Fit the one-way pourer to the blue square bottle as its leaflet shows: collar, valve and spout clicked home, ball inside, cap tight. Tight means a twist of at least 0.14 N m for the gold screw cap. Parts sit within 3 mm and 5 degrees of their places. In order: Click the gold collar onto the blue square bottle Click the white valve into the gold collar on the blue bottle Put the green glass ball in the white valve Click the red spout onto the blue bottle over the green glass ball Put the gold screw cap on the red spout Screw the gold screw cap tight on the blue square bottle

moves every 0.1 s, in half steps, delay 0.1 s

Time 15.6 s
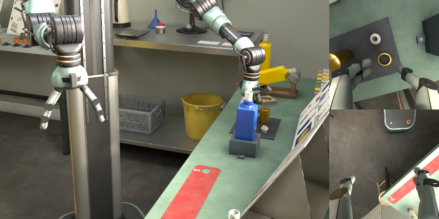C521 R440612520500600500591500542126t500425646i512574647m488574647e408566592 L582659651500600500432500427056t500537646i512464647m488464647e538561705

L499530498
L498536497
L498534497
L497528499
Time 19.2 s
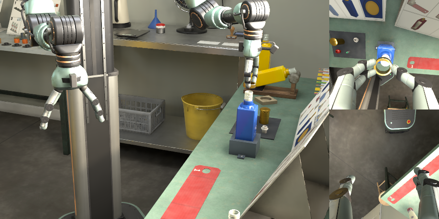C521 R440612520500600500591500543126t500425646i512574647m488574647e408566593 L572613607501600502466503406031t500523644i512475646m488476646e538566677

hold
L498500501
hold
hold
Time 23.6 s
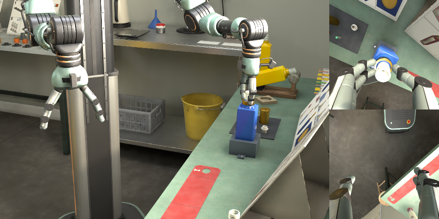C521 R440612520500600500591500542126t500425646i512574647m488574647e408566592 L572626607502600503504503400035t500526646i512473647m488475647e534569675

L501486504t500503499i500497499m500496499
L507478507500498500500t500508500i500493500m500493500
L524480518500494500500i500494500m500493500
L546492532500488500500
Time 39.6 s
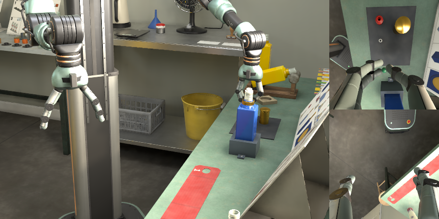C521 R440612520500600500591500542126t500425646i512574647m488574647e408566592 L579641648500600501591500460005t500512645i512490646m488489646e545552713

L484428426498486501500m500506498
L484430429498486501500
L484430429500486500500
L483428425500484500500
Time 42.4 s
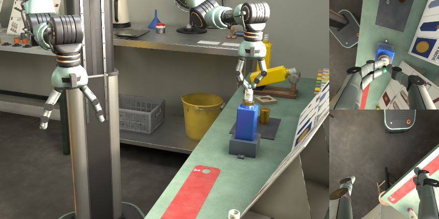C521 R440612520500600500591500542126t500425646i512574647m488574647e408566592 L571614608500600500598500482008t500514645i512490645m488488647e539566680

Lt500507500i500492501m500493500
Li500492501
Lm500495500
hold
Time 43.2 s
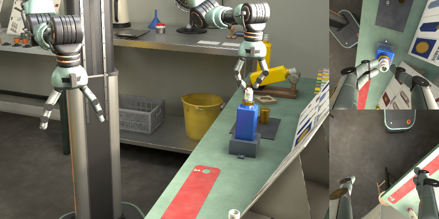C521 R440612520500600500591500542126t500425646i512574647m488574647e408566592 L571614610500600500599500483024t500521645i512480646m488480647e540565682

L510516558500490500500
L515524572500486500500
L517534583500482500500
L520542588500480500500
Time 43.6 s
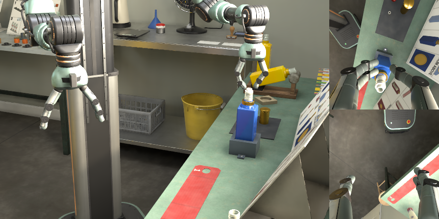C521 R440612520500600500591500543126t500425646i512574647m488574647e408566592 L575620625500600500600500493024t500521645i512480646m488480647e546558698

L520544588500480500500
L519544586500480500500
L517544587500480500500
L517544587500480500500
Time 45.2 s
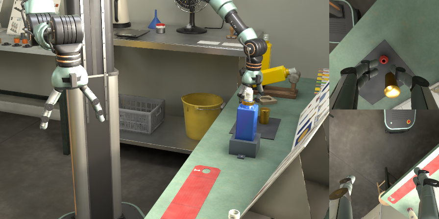C521 R440612520500600500591500542126t500425646i512574647m488574647e408566592 L588659681499600500591501541024t500521645i512480646m488480647e545547721

L497504502
L498498501500500500500
hold
hold
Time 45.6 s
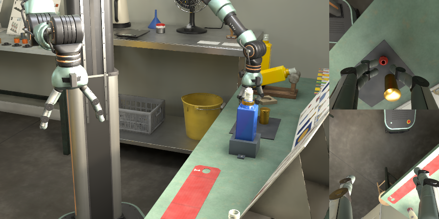C521 R440612520500600500591500542126t500425646i512574647m488574647e408566592 L588660682500600500591500541024t500521645i512480646m488480647e544548720

L498512501t500506500i500494500m500494500
L498526501
L496534501
L496534501
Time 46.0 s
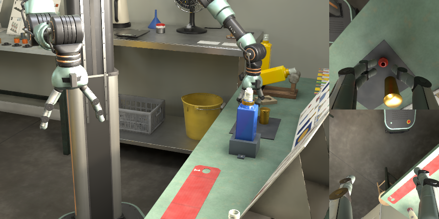C521 R440612520500600500591500542126t500425646i512574647m488574647e408566592 L588666682499600500591501541034t500526645i512475646m488475647e542552716

L497526499t500501500
L498518501
hold
hold
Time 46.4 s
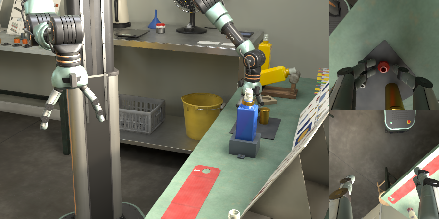C521 R440612520500600500591500542126t500425646i512574647m488574647e408566592 L588670681499600500591501541036t500527645i512474646m488474647e541556713

hold
Lt500492500i500508500m500509500
Lt500498500i500501500m500501500
L498500501t500495499i500503499m500504499
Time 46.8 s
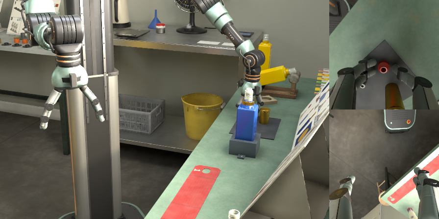C521 R440612520500600500591500542126t500425646i512574647m488574647e408566592 L588670681499600500591501541028t500523645i512478647m488477647e541556713

Lt500492498i500506499m500508498
Lt500489497i500508498m500510498
L498498501m500508498
Lt500494498i500506499m500507499
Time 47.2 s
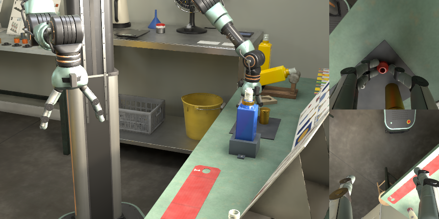C521 R440612520500600500591500542126t500425646i512574647m488574647e408566592 L588670682499600500591501541019t500517644i512481646m488482646e541556712

Lt500494498
hold
L498496501t500493498i500506498
Lm500507498
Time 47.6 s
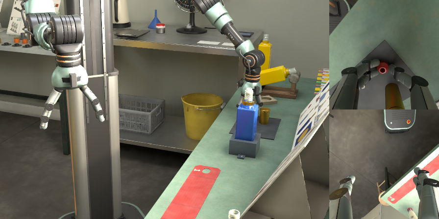C521 R440612520500600500591500542126t500425646i512574647m488574647e408566592 L588670682500600500591500541018t500517644i512482646m488482646e541556713

L498494501
L498486501
L497474499
L495458489500496500500
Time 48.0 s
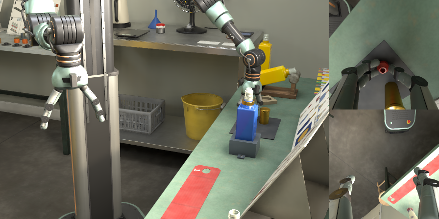C521 R440612520500600500591500542126t500425646i512574647m488574647e408566592 L588667681500600500591500541018t500517644i512482646m488482646e542554715

L491442472500492500500
L487432451500492500500
L482428430498490501500
L480428420498488501500
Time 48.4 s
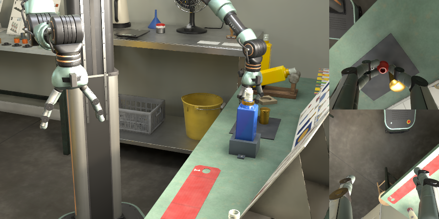C521 R440612520500600500591500542126t500425646i512574647m488574647e408566592 L586654671500600500588500547018t500517644i512482646m488482646e546546720

L479428418499488503500
L480428420499490503500
L479430422498490501500
L478430421498488501500
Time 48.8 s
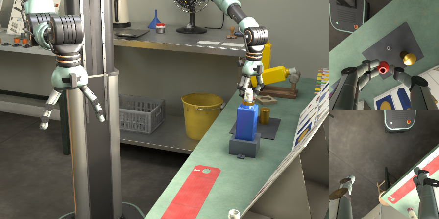C521 R440612520500600500591500542126t500425646i512574647m488574647e408566592 L582638653499600499584501554018t500517644i512482646m488482646e550544718

L478430421498488501500
L480430420500490500500
L479430418501490502500
L479434418499488503500
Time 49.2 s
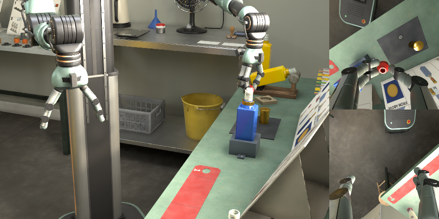C521 R440612520500600500591500542126t500425646i512574647m488574647e408566592 L578623635498600499579502561018t500517644i512483646m488482646e551549709

L480438417498488501500
L479446418500490500500
L479460422500492500500
L480472431500492500500
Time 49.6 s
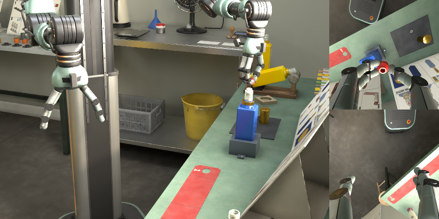C521 R440612520500600500591500543126t500425646i512574647m488574647e408566592 L574612616498600498574503567018t500517644i512483646m488482646e547559692

L484482443500494500500
L487492458500496500500
L491502475499498498500
L495506489
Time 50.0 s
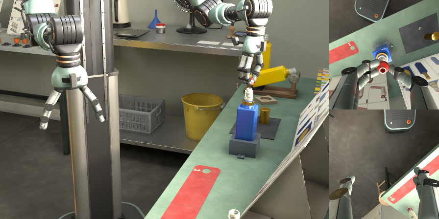C521 R440612520500600500591500542126t500425646i512574647m488574647e408566592 L571610606498600498571503570018t500517644i512483646m488482646e542564680

hold
hold
hold
hold
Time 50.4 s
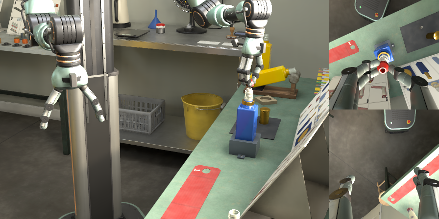C521 R440612520500600500591500542126t500425646i512574647m488574647e408566592 L571611606498600498571503570018t500517644i512483646m488482646e541565680

hold
L497500502499500498500
L495504503496500498500
L495508503495500496500
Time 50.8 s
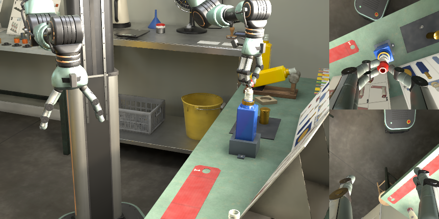C521 R440612520500600500591500542126t500425646i512574647m488574647e408566592 L571611606499600497572503570018t500517644i512483646m488482646e541565681

L498508504
L498508501
L498510501
L497508499
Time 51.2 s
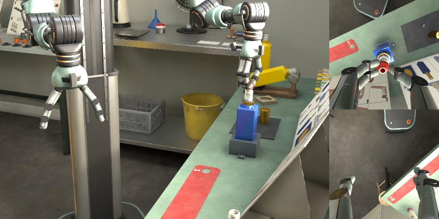C521 R440612520500600500591500542126t500425646i512574647m488574647e408566592 L571614606500600496571503570018t500517644i512483646m488482646e540565682

hold
hold
hold
hold
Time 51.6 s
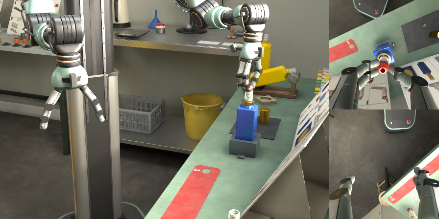C521 R440612520500600500591500542126t500425646i512574647m488574647e408566592 L571615606500600496571503570018t500518645i512483646m488483646e539566681

L498500501t500488495i500508498m500510496
L498504501t500483493i500512497m500514495
L497506502
L497504502t500483493i500512496m500514495
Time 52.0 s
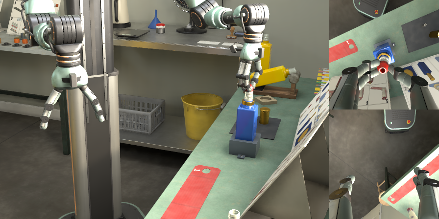C521 R440612520500600500591500542126t500425646i512574647m488574647e408566592 L571615606500600496572503570017t500517644i512483646m488483646e539566681

L498504501
L498502501
L497498502
L498496501
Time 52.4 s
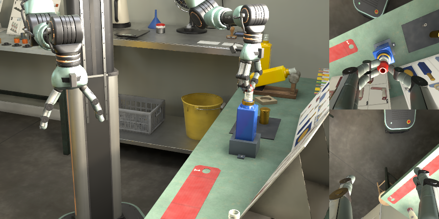C521 R440612520500600500591500542126t500425646i512574647m488574647e408566592 L571615606500600496572503570017t500517644i512484646m488483646e539566681

L498496501
hold
hold
hold
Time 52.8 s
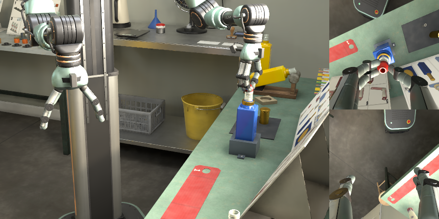C521 R440612520500600500591500542126t500425646i512574647m488574647e408566592 L571615606500600496571503570017t500517644i512484646m488483646e539566681

L497494502t500485494i500510496m500512495
Lt500494498i500504499m500505499
L498492501t500501500i500499500m500499500
L498490501t500502500i500498500m500498500
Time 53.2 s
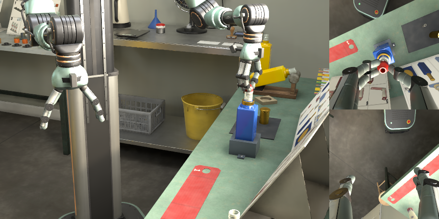C521 R440612520500600500591500542126t500425646i512574647m488574647e408566592 L571615606500600496571503570019t500518645i512483646m488482647e539566682

L497480502t500503500i500497500m500497500
L497472509500498500500t500503500i500496500m500496500
L496472534500494500500t500510500i500489500m500490500
L497476560500490500500t500515500i500485500m500485500
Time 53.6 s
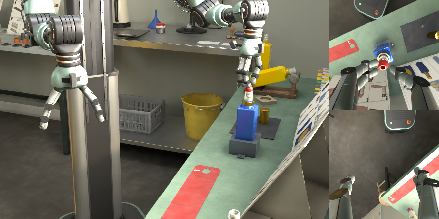C521 R440612520500600500591500543126t500425646i512574647m488574647e408566592 L571610609500600496570503571028t500523645i512478646m488478646e542563686

L501490581501486502500
L507506594501484502500
L517522594501484502500
L530536584501484502500
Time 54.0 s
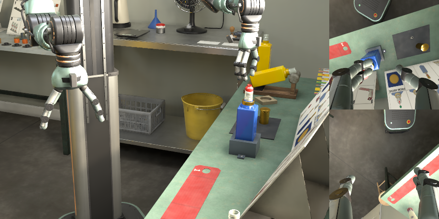C521 R440612520500600500591500543126t500425646i512574647m488574647e408566592 L573611628501600497562502579053t500535645i512466646m488466646e553548707

L540546577503482501500
L543548572503484501500
L544550569501484502500
L547554570500484500500
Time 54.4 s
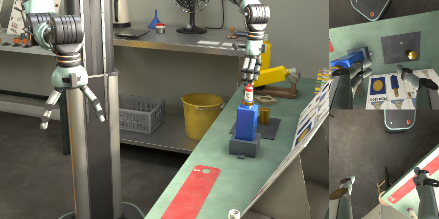C521 R440612520500600500591500542126t500425646i512574647m488574647e408566592 L583623644500600498551502586053t500535645i512465646m488465646e558535716

L546552568502484499500
L547552570503484501500
L547552567502484499500
L544552562502484499500
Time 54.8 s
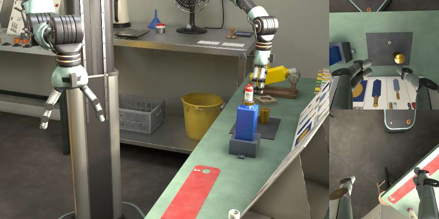C521 R440612520500600500591500542126t500425646i512574647m488574647e408566592 L594635659500600499540501592053t500535645i512465646m488465646e557536718

L537552552500486500500
L527550540500488500500
L515546526502490499500
L506540513501494497500
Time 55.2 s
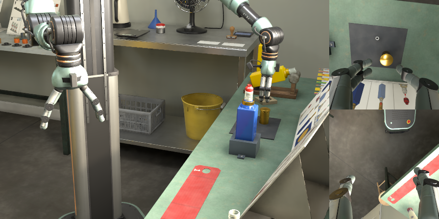C521 R440612520500600500591500542126t500425646i512574647m488574647e408566592 L601647668499600500530501595053t500535645i512465646m488465646e553544714

L502530506
L498518504
L497508502
hold
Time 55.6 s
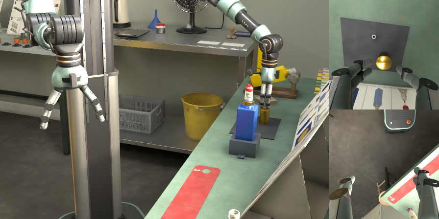C521 R440612520500600500591500542126t500425646i512574647m488574647e408566592 L601652668500600500530500596053t500535645i512465646m488465646e550549711

hold
hold
L498510501
L498526501
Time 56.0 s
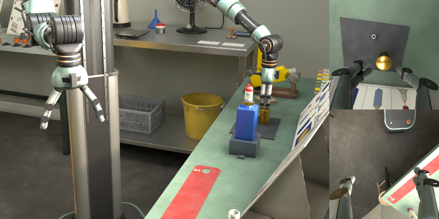C521 R440612520500600500591500542126t500425646i512574647m488574647e408566592 L601653668500600500530500596053t500535645i512465646m488465646e550549711

L498538501
L499542503
L498540501
L497534499
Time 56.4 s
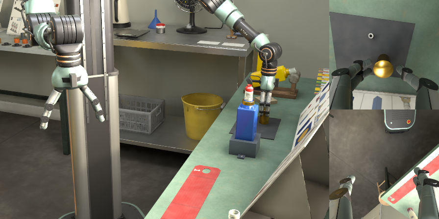C521 R440612520500600500591500542126t500425646i512574647m488574647e408566592 L602662669500600500530500596053t500535645i512465646m488465646e547556703

L498524501
L497516502
hold
hold
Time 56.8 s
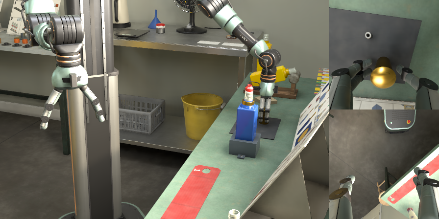C521 R440612520500600500591500542126t500425646i512574647m488574647e408566592 L602667669500600500530500596053t500535645i512465646m488465646e546558698

L498498501
hold
hold
Lt500496500i500504500m500504500
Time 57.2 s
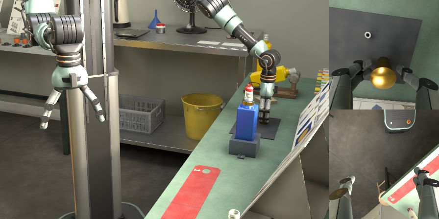C521 R440612520500600500591500542126t500425646i512574647m488574647e408566592 L602667669500600500530500596053t500535645i512465646m488465646e546558698

Lt500489500i500512500m500512500
Lt500489500
Lt500489500i500511500m500511500
Lt500493499i500506499m500506499
